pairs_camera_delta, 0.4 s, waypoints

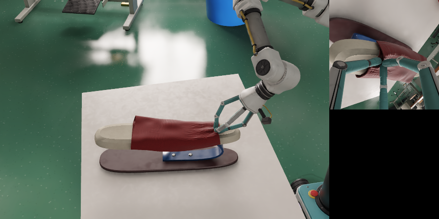R 171 64 1398, -61 57 55, -79 -42 -43, 1, tips 0 -13 201, 4 0 195, -4 1 195. Base. Camera 1142, -5 -75 -66

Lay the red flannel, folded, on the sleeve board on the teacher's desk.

position x=+0 y=+0 z=+4 rotation rx=-3.2 ry=+0.2 rz=+0.0 grip=+1 thumb thumb_x=+0 thumb_y=+5 thumb_z=-1 index index_x=-10 index_y=-3 index_z=-4 middle middle_x=+8 middle_y=-3 middle_z=-4
